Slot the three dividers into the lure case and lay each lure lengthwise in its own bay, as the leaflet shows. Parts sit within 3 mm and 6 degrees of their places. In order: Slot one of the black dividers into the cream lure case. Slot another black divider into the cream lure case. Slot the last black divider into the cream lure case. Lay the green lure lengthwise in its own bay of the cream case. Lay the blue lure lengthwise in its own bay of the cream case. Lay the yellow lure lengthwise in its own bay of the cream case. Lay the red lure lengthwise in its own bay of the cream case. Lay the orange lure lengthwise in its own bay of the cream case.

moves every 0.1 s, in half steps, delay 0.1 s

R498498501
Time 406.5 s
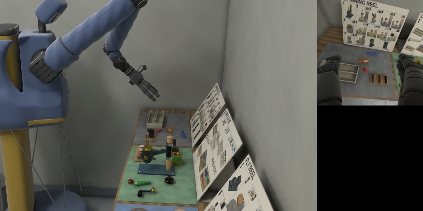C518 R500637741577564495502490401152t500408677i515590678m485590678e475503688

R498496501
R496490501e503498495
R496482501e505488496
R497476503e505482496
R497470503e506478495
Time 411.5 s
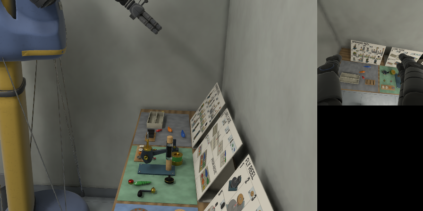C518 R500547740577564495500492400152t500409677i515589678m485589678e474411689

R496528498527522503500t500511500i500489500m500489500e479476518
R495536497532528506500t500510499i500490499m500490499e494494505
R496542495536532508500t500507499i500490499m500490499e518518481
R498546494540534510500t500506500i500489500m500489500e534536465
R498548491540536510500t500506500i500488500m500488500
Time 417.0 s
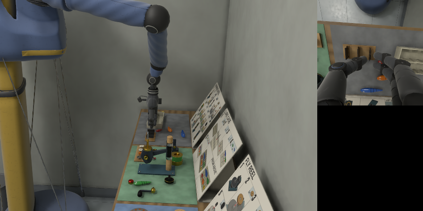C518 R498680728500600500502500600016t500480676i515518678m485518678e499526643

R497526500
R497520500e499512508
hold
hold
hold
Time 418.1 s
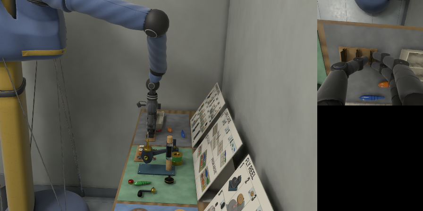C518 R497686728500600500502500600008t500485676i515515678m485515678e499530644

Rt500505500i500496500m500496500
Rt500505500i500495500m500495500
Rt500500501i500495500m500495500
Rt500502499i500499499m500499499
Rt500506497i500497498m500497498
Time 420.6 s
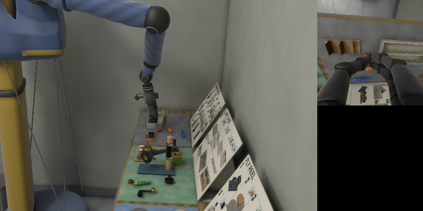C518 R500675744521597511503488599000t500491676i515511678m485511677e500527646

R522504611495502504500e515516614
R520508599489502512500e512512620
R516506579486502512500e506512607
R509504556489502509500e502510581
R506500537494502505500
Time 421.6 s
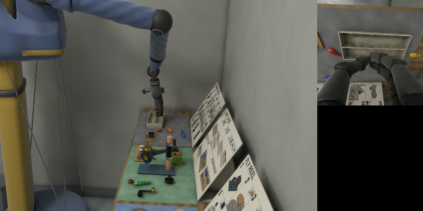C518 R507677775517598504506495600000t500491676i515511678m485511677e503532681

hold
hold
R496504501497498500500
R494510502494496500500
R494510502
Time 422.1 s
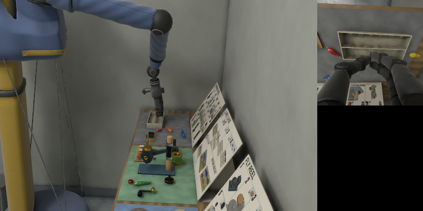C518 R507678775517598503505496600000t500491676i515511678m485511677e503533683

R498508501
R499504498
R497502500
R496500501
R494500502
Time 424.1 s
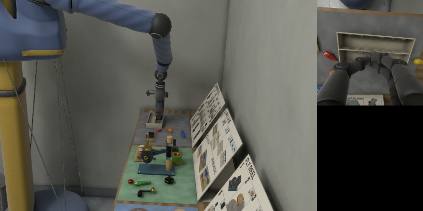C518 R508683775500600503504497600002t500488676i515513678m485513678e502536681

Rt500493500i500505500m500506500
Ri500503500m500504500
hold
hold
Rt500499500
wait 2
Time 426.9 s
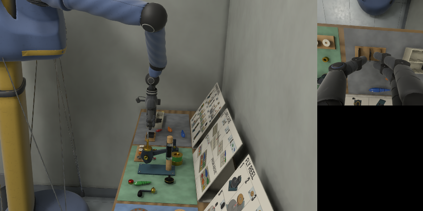C518 R496678718499600500503500600016t500480676i515518678m485519678e496523633

R501534502
R500532500
R498526501
R497518500e493526498
R498508501e493518492
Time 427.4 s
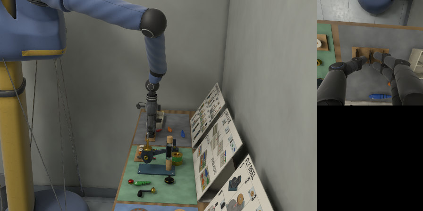C518 R497686718500600500502500600016t500480676i515518678m485519678e496530634

Re496510495
hold
hold
Rt500505500i500496500m500495500
hold
Ri500496500
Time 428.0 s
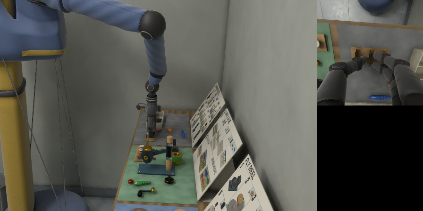C518 R497686718500600500502500600010t500483676i515516678m485516678e495531634

Rt500505500i500495500m500495500
Rt500505500m500495500
Ri500495500m500495500
Rt500505500i500495500m500495500
Rt500501500i500499500m500499500
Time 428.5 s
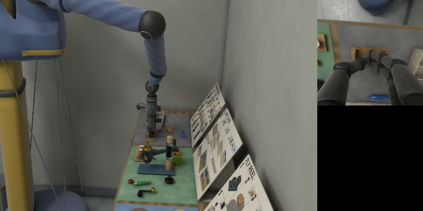C518 R497686718500600500503500600000t500488677i515511678m485510678e495531634

Rt500504498i500498499m500497499
Rt500507496i500495497m500495497
Rt500510495i500493496m500493496
hold
R497494500m500492497
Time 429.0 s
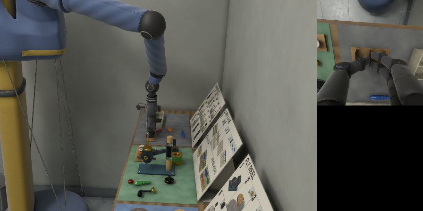C518 R497686718500600500503500600000t500490676i515510677m485510678e495531634

R497486500i500493498
R498474501
R498464501
R498462501
R498468501
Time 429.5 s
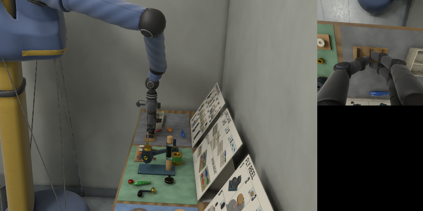C518 R497681718501600501503499600000t500490676i515510678m485509678e495528632

R497480503
R498490501
hold
hold
hold
R496490520502500493500
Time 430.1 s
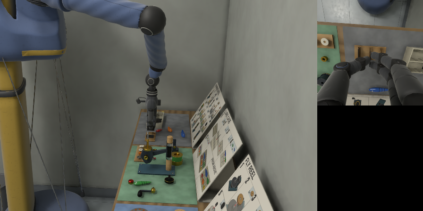C518 R497678718500600500503500600000t500490676i515510678m485509678e495526631

R496484541507500483500e502500506
R493476568513500473500e503504513
R491472593516502467500e507512523
R490474613516502470500e511524549
R490480628514500477500e516528571
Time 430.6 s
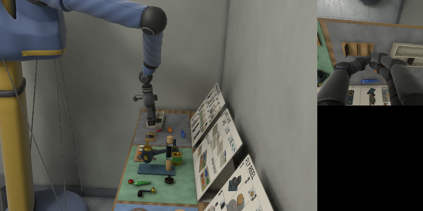C518 R497673734520598510502490599000t500490676i515510678m485509678e497528638

R494488636512500487500e517530589
R495496637507500496500e517528602
R496504636503502503500e514526623
R495512634497502508500e511524637
R495516619488502511500e503524643
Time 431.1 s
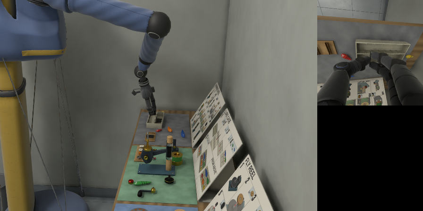C518 R496672770525595515503483599000t500490676i515510678m485509678e502535670

R496518602484502512500e496520639
R497514572485502510500
R498508547490502506500
R499502520
hold
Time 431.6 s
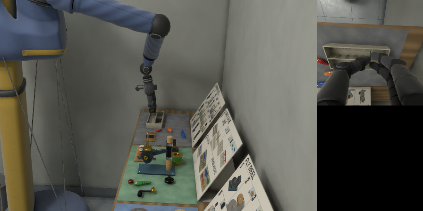C518 R496677790517598504505495600000t500490676i515510678m485509678e501538694

R497498500
hold
hold
hold
hold
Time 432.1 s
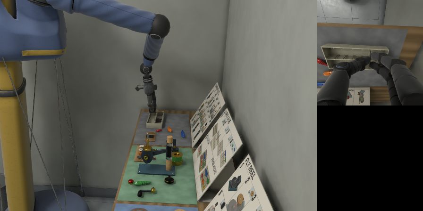C518 R496677791517598504505495600000t500490676i515510678m485509678e501538694

hold
R501502502497498500500
R503508503
R501508504
R498506501
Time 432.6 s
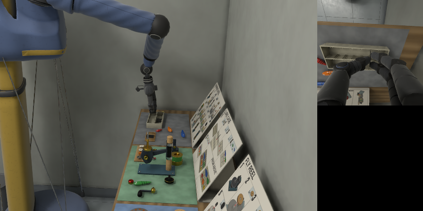C518 R497678791517598503504496600000t500490676i515510678m485509678e501539696

R498504501
R497506500
R498504501
R498502501
R496500501
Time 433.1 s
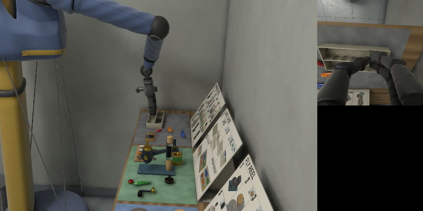C518 R497680791517598503504496600000t500490676i515510678m485509678e500540696

R494498500500498500500
R496498501501498504500
R500500503501500510500
R503504500500500516500
R504504502500500518500
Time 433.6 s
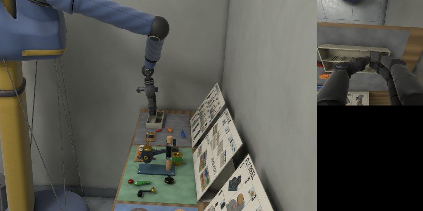C518 R497681791511599503504496600000t500490676i515510678m485509678e500541694

R504506502502500517500
R504506502502500514500e499504496
R500504500
R498500501500500503500
hold
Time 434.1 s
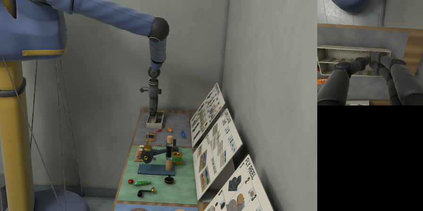C518 R497683791501600504504496600000t500490676i515510678m485509678e500542693

hold
Rt500506498i500494498m500495498
Rt500502499i500498499m500498499
Rt500499500i500501500m500501500
Rt500498500i500502500m500502500
Rt500497500i500503500m500504500
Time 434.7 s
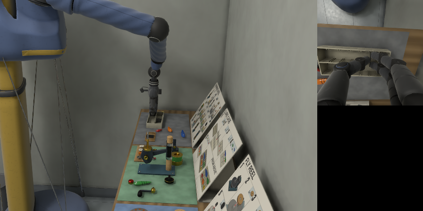C518 R497683791500600504504496600000t500489676i515511678m485510678e500542693

Rt500496500i500505500m500505501
Rt500494500i500506500m500508501
Rm500509501
Rm500509501
Rm500507501
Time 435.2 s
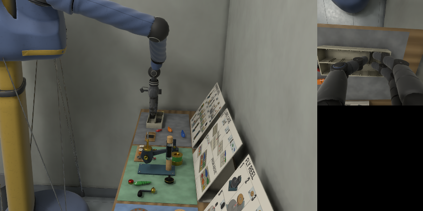C518 R497683791500600504504496600011t500482676i515517678m485515677e500542693

Rm500505501
hold
hold
R498480494500500497500t500499500i500501500
R497462481503500492500
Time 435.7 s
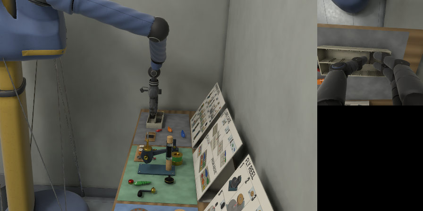C518 R497681790501600504504496600016t500481676i515518678m485521678e500541692

R498458446511500480500m500498500
R495462412518500469500m500497500e509474370
R492468385516500467500e501476356
R493476373510500472500m500498500e491484356
R496488371504500483500e485484367
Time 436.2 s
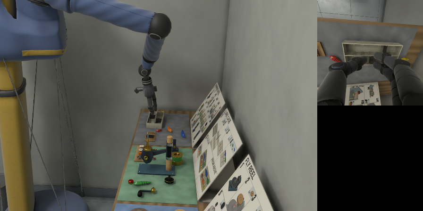C518 R497672767524596516502484599016t500480676i515519678m485519678e501535661

R496494368498500489500e480482377
R497496372495500497500e478476389
R496502371491500502500e475476395
R499506371488500511500e474476403
R501512374486500520500e475476416
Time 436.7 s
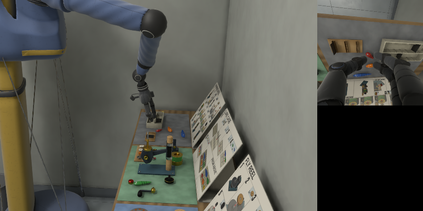C518 R496672735527595512501487599016t500480676i515519678m485519678e496529637

R504516385485500529500e480474438
R503518410486500533500
R502516435487500530500
R501510459490500522500
R501502483
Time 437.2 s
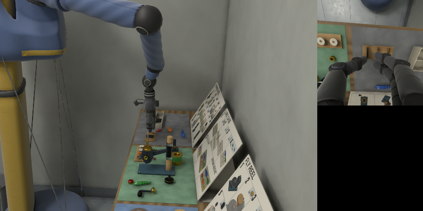C518 R497677709503600501502499600016t500480676i515519678m485519678e492525622

R499498496498500504500
hold
hold
hold
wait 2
R498510501
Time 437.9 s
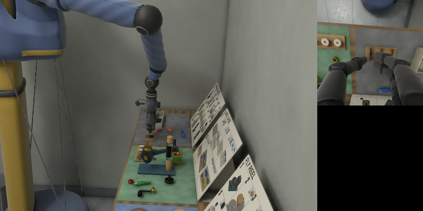C518 R497678708500600500502500600016t500480676i515519678m485519678e492524622

R498522501
R498530501
R498530501e502518514
R497524500
R497516500
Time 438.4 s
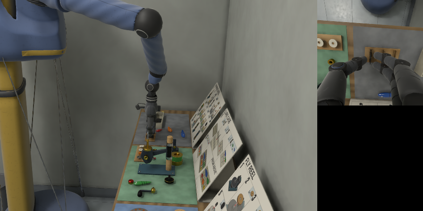C518 R497685708500600500502500600016t500480676i515519678m485519678e492528625

R497508500
hold
hold
Rt500504500i500495500m500495500
Rt500505500
Ri500495500m500494500
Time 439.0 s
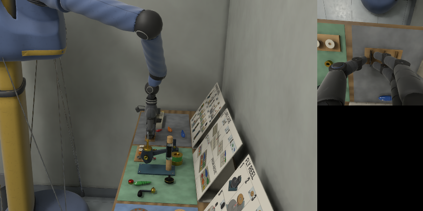C518 R497686708500600500502500600015t500481676i515518678m485518678e492529625

Rt500505500i500494500m500494500
Rt500505500i500495500m500494500
Rt500505500i500494500m500494500
Rt500502500i500495500
R498490501t500503498i500497498m500497498
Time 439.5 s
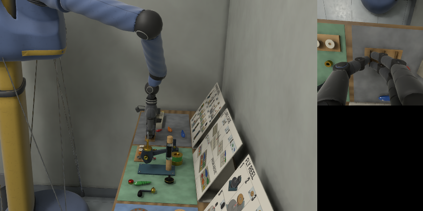C518 R497686708500600500502500600000t500488677i515510679m485510679e492529625

R497482500t500507497i500495497m500494497
R498470501t500510495i500494496m500493496
R498462501
R498464501t500509496i500493497m500492497
R498472501
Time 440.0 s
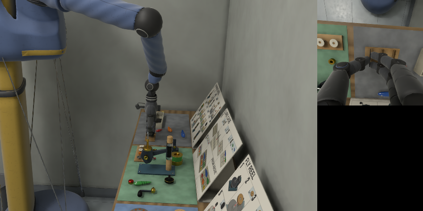C518 R497680708500600500502500600000t500489676i515510678m485509678e491525622

R497484503
hold
hold
hold
R496492520501500492500e504500507
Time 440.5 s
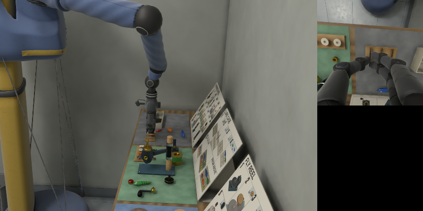C518 R497678708500600500502500600000t500489676i515510678m485509678e492525622

R494488542505502482500e505502512
R492482573511502470500e506512516
R489480597515500463500e507524526
R489482618515500468500e515532553
R491488630513502478500e522534577
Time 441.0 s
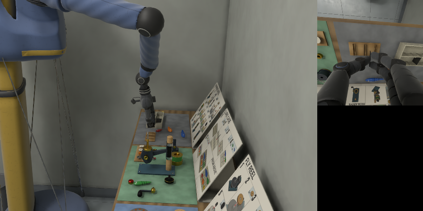C518 R496674728524597509502490599000t500489676i515510678m485509678e495528631

R493498638506502492500e527536607
R492508637500500503500e528530629
R493514623494500511500e523522636
R494514603488502513500e515520630
R497510572488502511500e507516600
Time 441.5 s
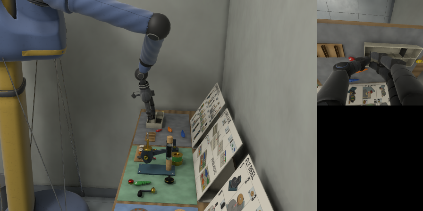C518 R495676759522597509503490599000t500489676i515510678m485509678e501535658

R497506548491502508500e503512567
R498502523e501506531
R497498508
R497498500
hold
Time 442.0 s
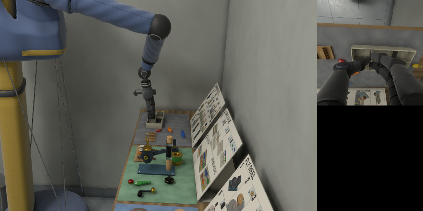C518 R495678768518598503505496600000t500489676i515510678m485509678e502537674

hold
hold
hold
R500502503500498500500
R501506504500496500500
R500508503
